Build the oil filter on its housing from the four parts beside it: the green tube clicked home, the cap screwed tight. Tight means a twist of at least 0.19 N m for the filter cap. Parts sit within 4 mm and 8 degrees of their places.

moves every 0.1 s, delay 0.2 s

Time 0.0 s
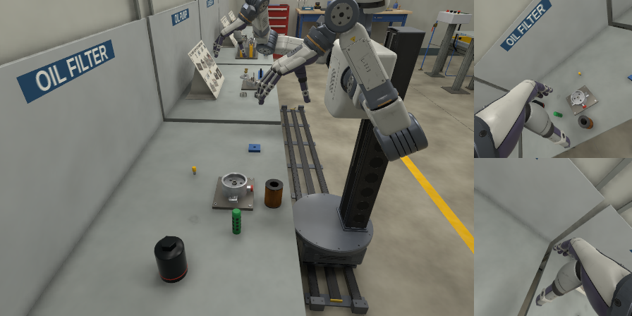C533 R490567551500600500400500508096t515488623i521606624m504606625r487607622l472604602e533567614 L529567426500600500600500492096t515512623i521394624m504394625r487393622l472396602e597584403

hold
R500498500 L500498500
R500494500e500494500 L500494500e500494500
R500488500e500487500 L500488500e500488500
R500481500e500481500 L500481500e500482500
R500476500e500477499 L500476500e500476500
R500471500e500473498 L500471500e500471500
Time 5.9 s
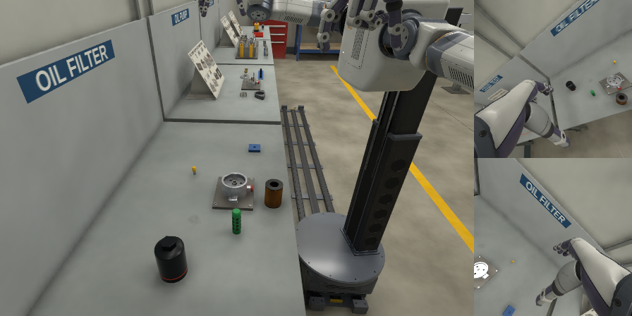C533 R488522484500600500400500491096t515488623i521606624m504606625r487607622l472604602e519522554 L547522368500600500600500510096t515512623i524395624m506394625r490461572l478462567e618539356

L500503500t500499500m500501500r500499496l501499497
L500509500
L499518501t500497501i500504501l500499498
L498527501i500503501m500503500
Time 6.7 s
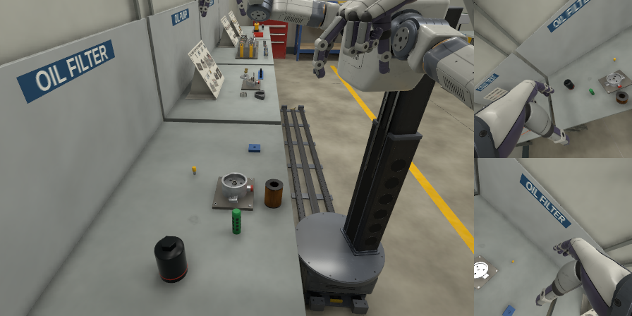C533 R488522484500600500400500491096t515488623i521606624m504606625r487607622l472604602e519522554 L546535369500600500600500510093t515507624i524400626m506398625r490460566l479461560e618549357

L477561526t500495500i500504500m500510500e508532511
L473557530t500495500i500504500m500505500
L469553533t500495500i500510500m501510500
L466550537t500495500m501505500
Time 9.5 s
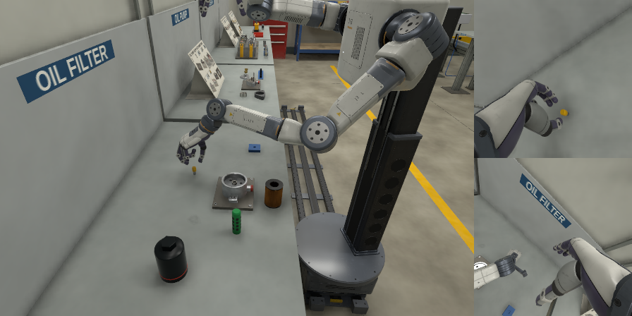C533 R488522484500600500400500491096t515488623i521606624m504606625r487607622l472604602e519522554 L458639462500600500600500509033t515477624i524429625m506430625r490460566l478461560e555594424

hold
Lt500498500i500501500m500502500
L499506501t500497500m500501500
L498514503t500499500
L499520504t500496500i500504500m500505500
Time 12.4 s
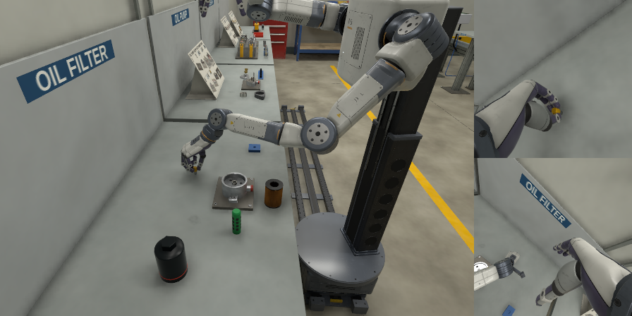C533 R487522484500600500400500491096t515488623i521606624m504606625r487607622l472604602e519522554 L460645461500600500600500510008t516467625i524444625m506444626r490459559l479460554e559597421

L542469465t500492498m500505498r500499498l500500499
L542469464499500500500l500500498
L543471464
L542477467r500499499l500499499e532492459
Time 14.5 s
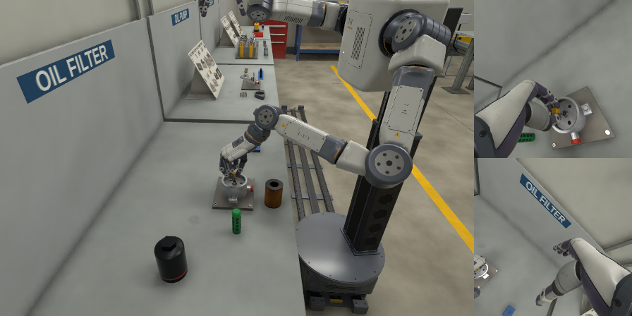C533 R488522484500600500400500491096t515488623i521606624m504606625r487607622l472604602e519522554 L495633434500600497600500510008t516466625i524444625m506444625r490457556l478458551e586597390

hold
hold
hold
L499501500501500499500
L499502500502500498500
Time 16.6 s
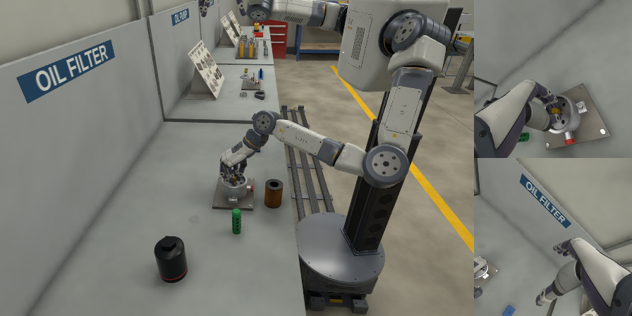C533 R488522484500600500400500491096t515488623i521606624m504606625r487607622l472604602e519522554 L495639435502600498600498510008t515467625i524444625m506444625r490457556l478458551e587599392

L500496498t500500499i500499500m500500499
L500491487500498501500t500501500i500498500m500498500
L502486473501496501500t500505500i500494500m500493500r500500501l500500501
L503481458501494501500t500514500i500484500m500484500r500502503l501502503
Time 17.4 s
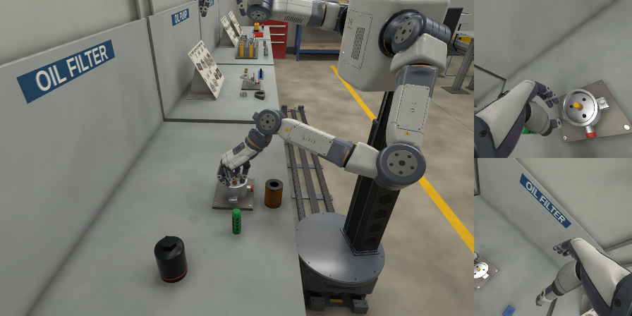C533 R488522484500600500400500491096t515488623i521606624m504606625r487607622l472604602e519522554 L496630418501600500598499519031t515477625i524431625m506431625r490458559l479460554e593592381

L503486447500493501500i500497500m500497500r500500502
L503497460501495500500r500500502l501500502
L502508474
L501513488500499500500r500500502l500500502
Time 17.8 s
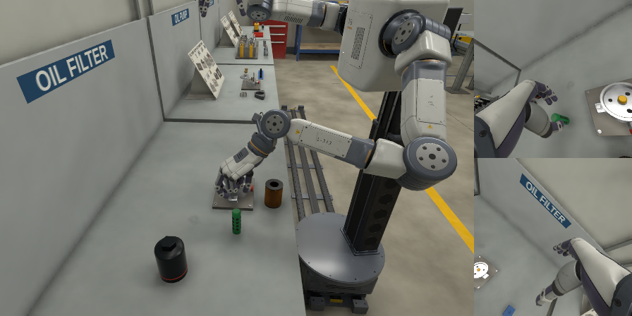C533 R488522484500600500400500491096t515488623i521606624m504606625r487607622l472604602e519522554 L497623396500600500596500529043t515483625i524425625m506424625r490459564l478461557e598583373

L500512496r500501501l500500502
hold
hold
L500500500
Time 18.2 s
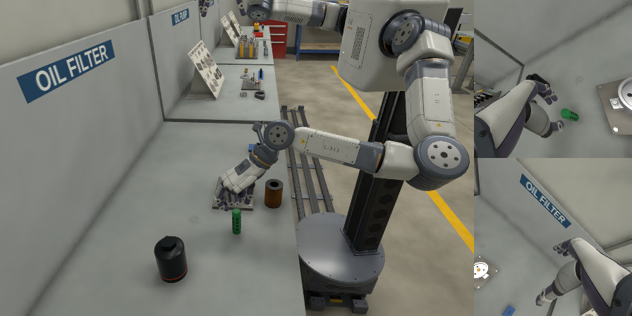C533 R488522484500600500400500491096t515488623i521606624m504606625r487607622l472604602e519522554 L497628392500600500595500530044t515483625i524424625m506424625r490460566l479461559e600584373

hold
hold
L500511502t500497499i500501500m500501500
L500522504t500493499i499503500m500503500r500499498l500500499
L501528504t500495500i500504500m500505500r499500500l500501500
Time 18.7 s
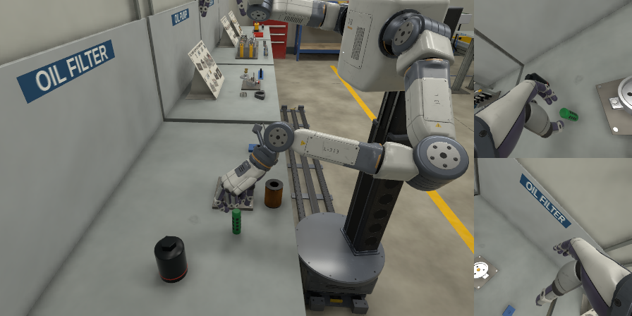C533 R488522484500600500400500491096t515488623i521606624m504606625r487607622l472604602e519522554 L497629392500600500595500530043t515482624i524424625m506424625r490460566l479461560e600584373

L501524502t500491500i500510500m500510500
L501516501t500491500i500511500m500512500r500500501l500500501
Lt500499500i500503500m500501500
L500501500t500496499i499501499m500502499r500500499l501499499
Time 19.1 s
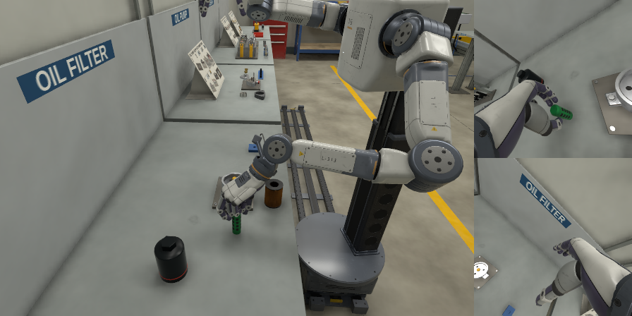C533 R488522484500600500400500491096t515488623i521606624m504606625r487607622l472604602e519522554 L497638393500600500595500530025t515473624i524433625m506434625r490460566l478461560e601588376

Lt501492498i499502499m500503498r500500497l501500497
Lt501488497i499505499m500506498l501500497
Lr500500497
Lt500492498i500505499r500500497l501500497
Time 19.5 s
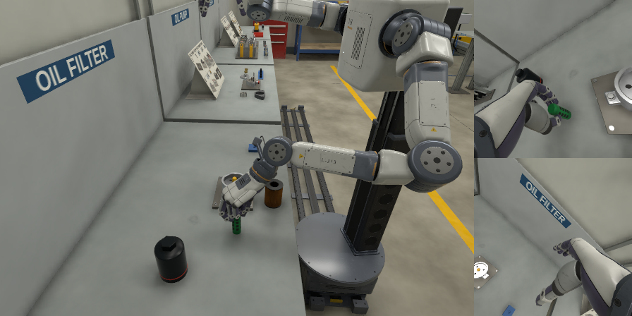C533 R488522484500600500400500491096t515488623i521606624m504606625r487607622l472604602e519522554 L497639393500600500595500530019t516469623i523434625m507436624r490460564l479461558e601588376

L500494502
L500484507r500500497
L499473518r500499497l500500498
L498467532
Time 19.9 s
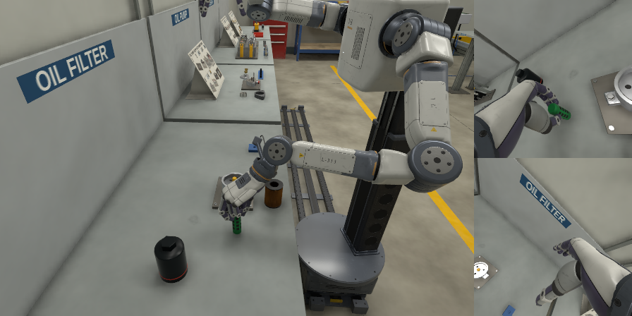C533 R488522484500600500400500491096t515488623i521606624m504606625r487607622l472604602e519522554 L497636394500600500595500530019t515469623i524435625m507436624r490460560l479461555e600588376

L497466544m499504499r500499498l500500498
L497467550
L497471553r500499498l500499498
L497474555e468509522
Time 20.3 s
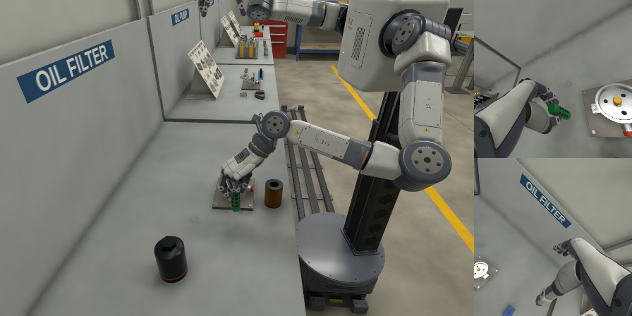C533 R488522484500600500400500491096t515488623i521606624m504606625r487607622l472604602e519522554 L496623409500600500595500530019t515469623i524435625m506436624r490459558l479461553e594590379

L497480553501500500500
L498487547r499499499l500499499
L499499536
L499508521
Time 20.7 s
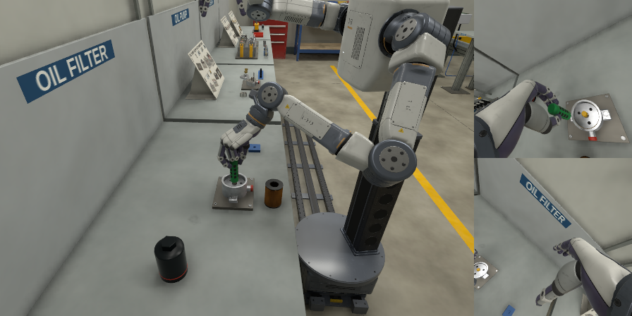C533 R488522484500600500400500491096t515488623i521606624m504606625r487607622l472604602e519522554 L495615429499600501595500530018t515469623i524435625m506436624r490458556l478460551e582594388

L499514509
L500513502
L500510500
hold
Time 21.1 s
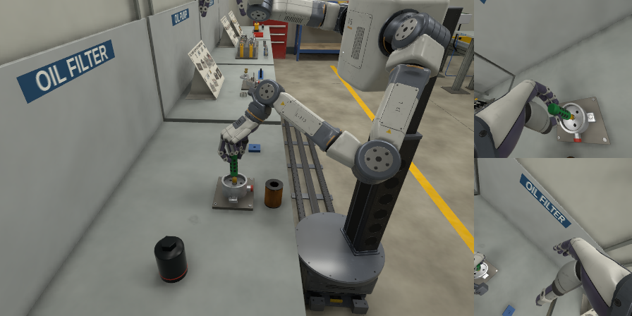C533 R488522484500600500400500491096t515488623i521606624m504606625r487607622l472604602e519522554 L495618435500600501595500530018t515469623i524435625m506436624r490458556l478459551e581596392

hold
hold
hold
hold
L502500501500500501500
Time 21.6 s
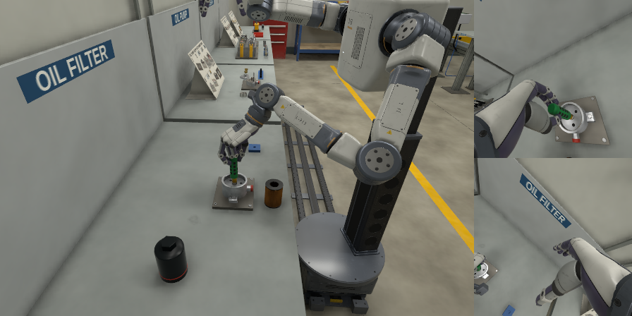C533 R488522484500600500400500491096t515488623i521606624m504606625r487607622l472604602e519522554 L495620435500600501595500530018t515469623i524435625m506436624r490458556l478459551e582596392

L503502502500500502500
L502505502
L500508501
L500510500
L500511500
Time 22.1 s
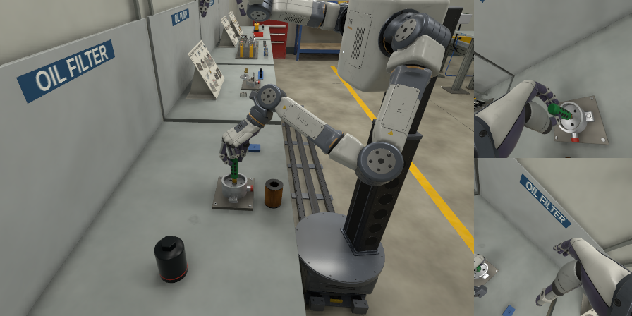C533 R488522484500600500400500491096t515488623i521606624m504606625r487607622l472604602e519522554 L496621435498600501595502530018t515469623i524435625m506436624r490458556l478459551e583597392

L499511500
L499510500
L500507500i499505499m501504499r500499500l500499500
hold
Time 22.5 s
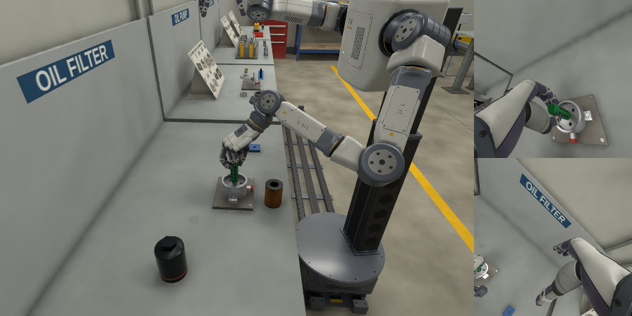C533 R488522484500600500400500491096t515488623i521606624m504606625r487607622l472604602e519522554 L496625435498600501595502530018t515469623i524435625m506436624r490458556l478459551e584598392

hold
hold
Lt500496499i499503499m500502499
L500499500t500499500i500500499m499500500
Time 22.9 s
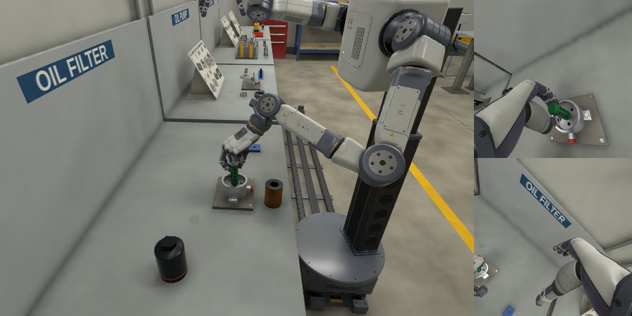C533 R488522484500600500400500491096t515488623i521606624m504606625r487607622l472604602e519522554 L496627435498600501595502530018t515469623i524436625m507436625r490457556l478458551e585598393

Lt500502500i500498500m500498500
Lt500504500i500495500m500496500
Lt500510500i500490501m500489500r500501502l500501501
Lt500510500r500500504l501502505
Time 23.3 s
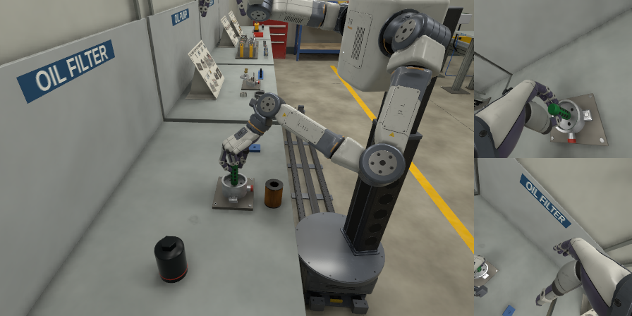C533 R488522484500600500400500491096t515488623i521606624m504606625r487607622l472604602e519522554 L496627435498600501595502530023t515471624i524433625m506434625r490457556l478458551e585598393

Lr500501503l500501503
Lt500504501r500502506l501502505
Lr500502505l500500503
Lr500500504
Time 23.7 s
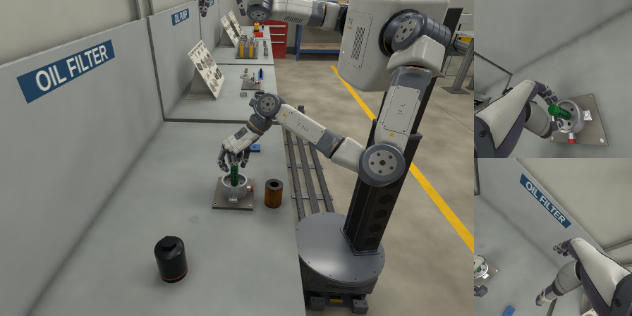C533 R488522484500600500400500491096t515488623i521606624m504606625r487607622l472604602e519522554 L496627435498600501595502530042t515481624i524425626m506425625r490458560l478460555e585598393

L500499500r500500502l500500502
L500498500r500500502
L500491500t500501500i500498500m500499501
L501481499l501500501
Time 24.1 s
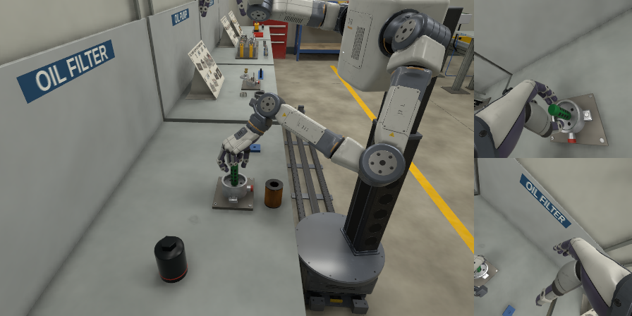C533 R488522484500600500400500491096t515488623i521606624m504606625r487607622l472604602e519522554 L496626435498600501595502530043t515482625i524425626m506424625r490459565l478460558e585598393

L510473495t500509500i500491500m500491501
L525470489m500492500e510488480
L541476483500500499500t500510500i500491500m500490500
L551487479t500510500i500490500m500490500
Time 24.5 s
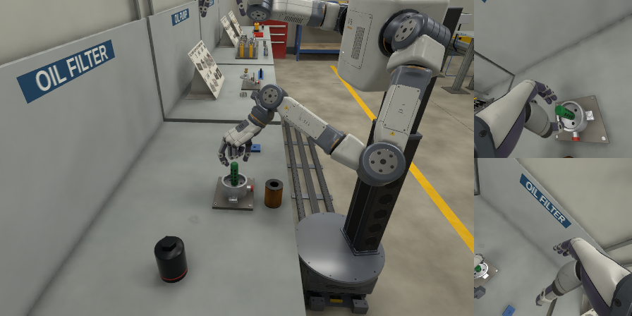C533 R487522484500600500400500491096t515488623i521606624m504606625r487607622l472604602e519522554 L499617433498600501595502530056t515488625i524418626m506418626r490459566l479460559e585596389

L553503478500500498500m500492500
L551517480499500498500
L540527484
L524532490
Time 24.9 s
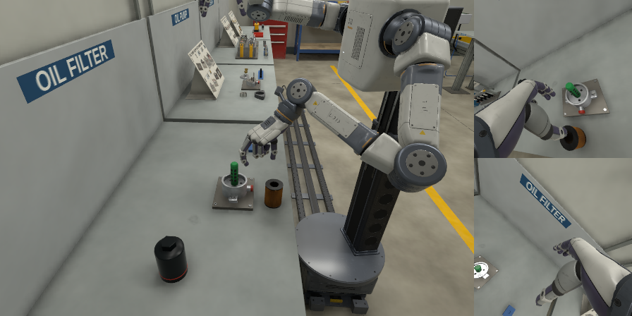C533 R488522484500600500400500491096t515488623i521606624m504606625r487607622l472604602e519522554 L519617425499600500595501530075t515498625i524408626m506408626r490459566l479460559e603590377

L510529495500500499500
L503522498
L500512500
hold
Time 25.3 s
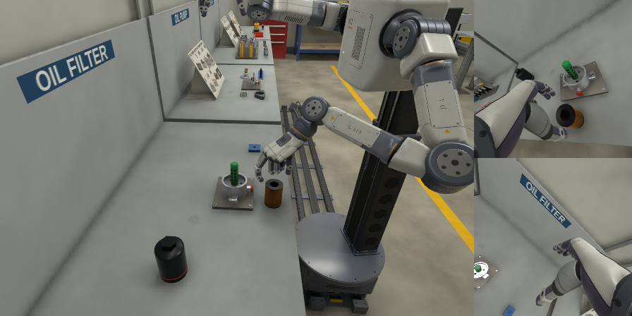C533 R488522484500600500400500491096t515488623i521606624m504606625r487607622l472604602e519522554 L526627423500600500595500530076t515498625i524408626m506408626r490459566l479460559e612589375

hold
L501500500
hold
L500502500t500497500i500504500m500504500
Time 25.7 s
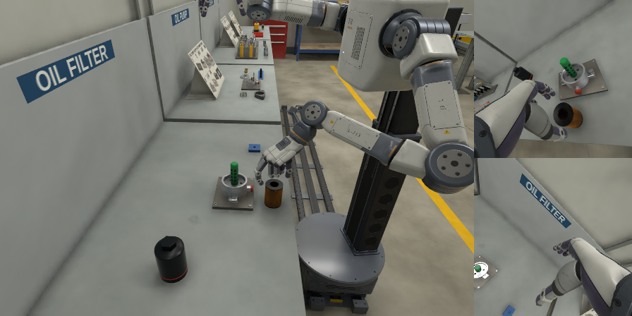C533 R488522484500600500400500491096t515488623i521606624m504606625r487607622l472604602e519522554 L526629423500600500595500530076t515498625i524408626m506408626r490459566l479460559e613589376

L500510502
L502519503m500505500
L502524503t500497500i500504500m500505500
L502522501t500491500i500510500m500510500
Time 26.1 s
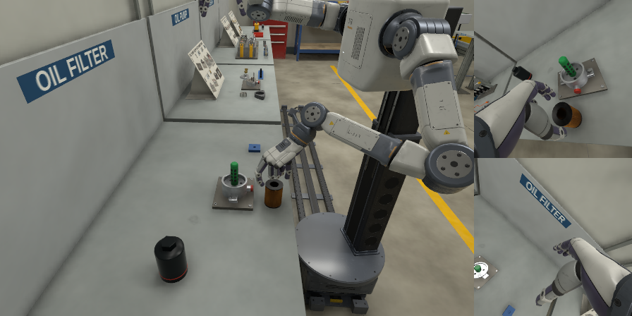C533 R488522484500600500400500491096t515488623i521606624m504606625r487607622l472604602e519522554 L526631423500600500595500530070t515496625i524411626m506411626r490459566l479460559e613590376

L501515501t500490500i500511500m500510500
L501508500t500490500i500504500m500506500
L500503500t500498500i500504500m500503500
Li500502499m500502499
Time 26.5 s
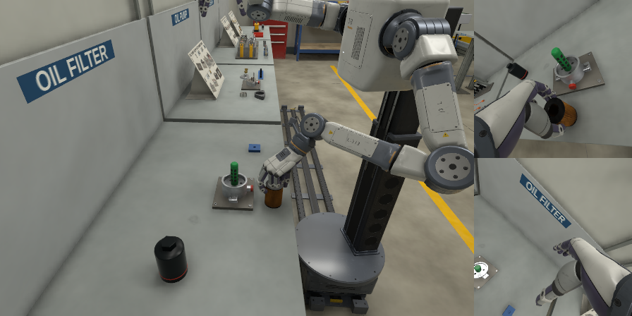C533 R488522484500600500400500491096t515488623i521606624m504606625r487607622l472604602e519522554 L527638424500600500595500530052t515488625i524421626m506421626r490459566l479460559e615592378

Lt500496499i500505499m500504498r500500498l500500499
Lt500491499i499505499m500505498r500500497l500500497
Lm500504499
L500492500t501489499i499505500m500505500r500500497e497495495
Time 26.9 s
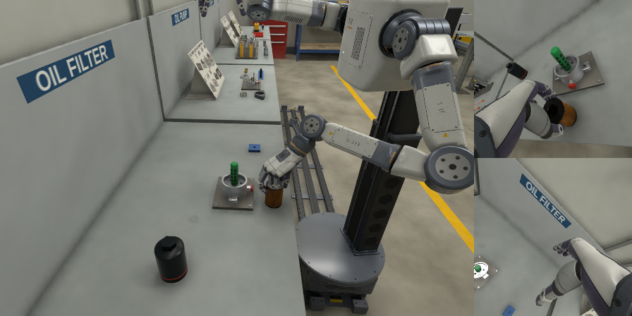C533 R488522484500600500400500491096t515488623i521606624m504606625r487607622l472604602e519522554 L527639424500600500595500530051t515488624i524422625m506422625r490459564l479460558e615592378

L500478500m500506500r500500497l501499498
L496461501i500506500l501499498
L490448503m500506499r500500497l501499498
L481443506t500490499l500500498
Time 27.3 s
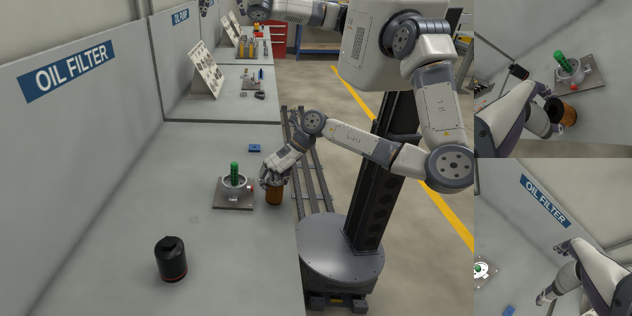C533 R488522484500600500400500491096t515488623i521606624m504606625r487607622l472604602e519522554 L526631424500600500595500530050t515487624i524422625m506423626r490460561l479460555e613590376

L471444510
L462450514r500499497l500500498
L453457516
L450469517
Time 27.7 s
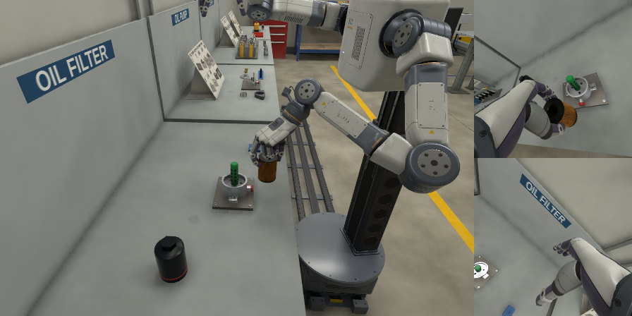C533 R488522484500600500400500491096t515488623i521606624m504606625r487607622l472604602e519522554 L516610427500600500595500530050t515488624i524423626m506423626r490459558l479460553e596591380

L450481517501500500500i499505499r500499499l500499499e449496525
L461495514
L476507509
L489514505r499499499
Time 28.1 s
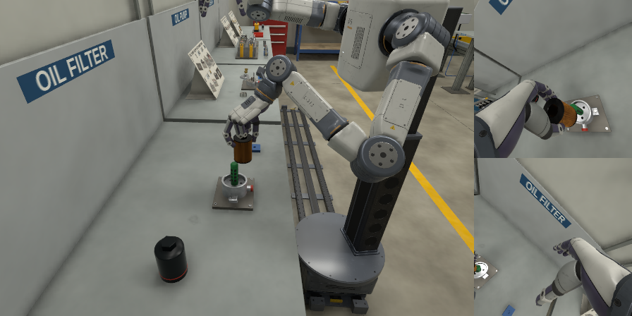C533 R487522484500600500400500491096t515488623i521606624m504606625r487607622l472604602e519522554 L499601433501600501595499530050t515488624i524423625m506423626r490458556l478459551e579591388

L497513502
L500509501
hold
L500502500
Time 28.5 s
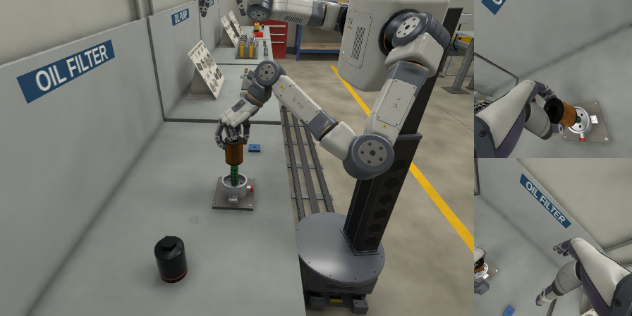C533 R488522484500600500400500491096t515488623i521606624m504606625r487607622l472604602e519522554 L495606435500600501595499530050t515488624i524423625m506423626r490457556l478458551e575592391

hold
hold
L500499500499500500500
L499501500498500499500
L499505500
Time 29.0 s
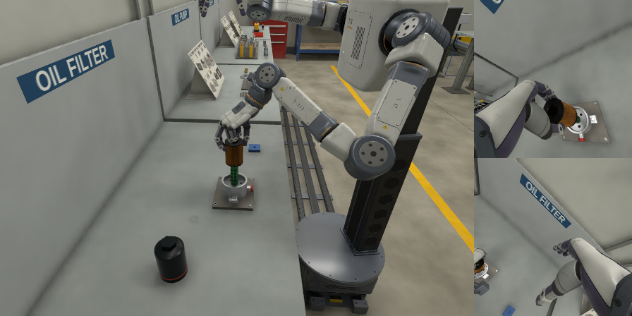C533 R488522484500600500400500491096t515488623i521606624m504606625r487607622l472604602e519522554 L495607435500600501595500530050t515488624i524423625m506423626r490457556l478458551e576592391

L499509500
L500514500
L501518500
L501520500
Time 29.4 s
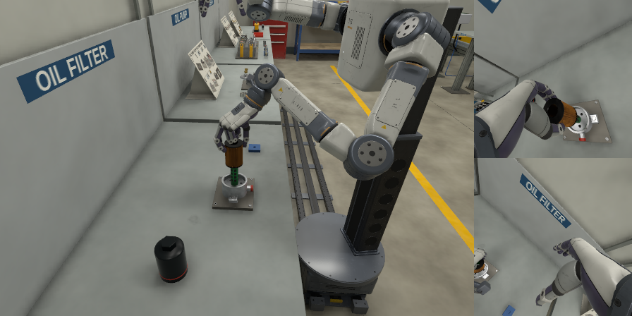C533 R488522484500600500400500491096t515488623i521606624m504606625r487607622l472604602e519522554 L494609435501600499595499530050t515488624i524423625m506423626r490457556l478458551e576593392

L501521500
L500521501
L501522501
L500521500
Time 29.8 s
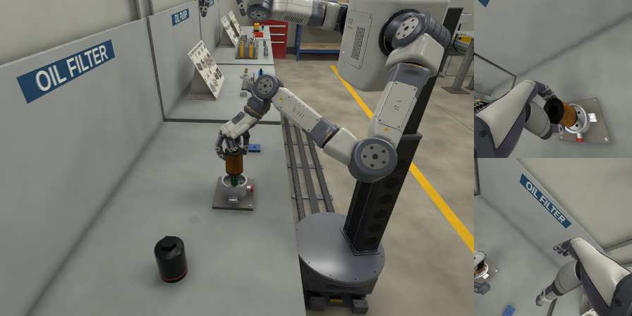C533 R488522484500600500400500491096t515488623i521606624m504606625r487607622l472604602e519522554 L495616435501600499595499530050t515488624i524423625m506423626r490457556l478458551e578594392

L500521500
L500518500
L500515501
L500508501
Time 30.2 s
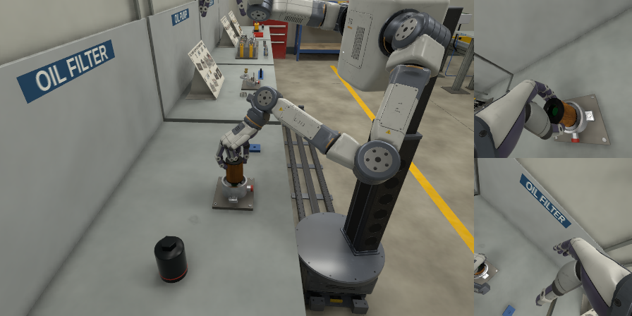C533 R488522484500600500400500491096t515488623i521606624m504606625r487607622l472604602e519522554 L495625435501600499595499530050t515488624i524423625m506423626r490457556l478458551e582597393

hold
hold
Lt501492500i500504500m500504499
L500499499t500497500i500501500m500501500
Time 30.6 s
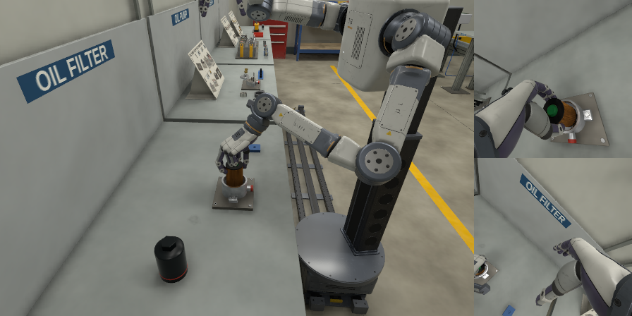C533 R488522484500600500400500491096t515488623i521606624m504606625r487607622l472604602e519522554 L495628435501600499595499530050t515488624i524423625m506423625r490457556l478458551e583598393

L500498499t500501500i500499500m500499500
L500495499t500503500i500497500m500497500
L500486500t500505500i500495500m500495500
L499477500501500501500t500511500i500488500m500487500r500500503l500502504e493493495
L493475498t500506500i500490500m500489500r500501504l500501503
